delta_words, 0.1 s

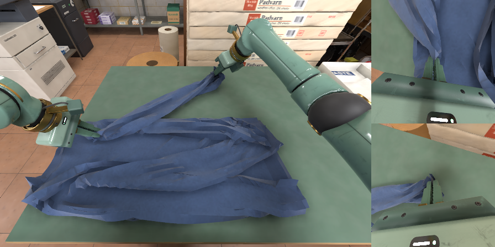R 134 341 566, -34 82 45, 82 3 57, 3. L -265 356 264, 27 89 36, -6 39 -92, 4. Base. Head 0 50. Camera 1217, 0 77 64, 100 0 0

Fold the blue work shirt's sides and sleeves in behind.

R right 13 up 20 near 17 ccw 8 tipleft 1 close 3 L right 0 tipaway 0 close 2 B500500500
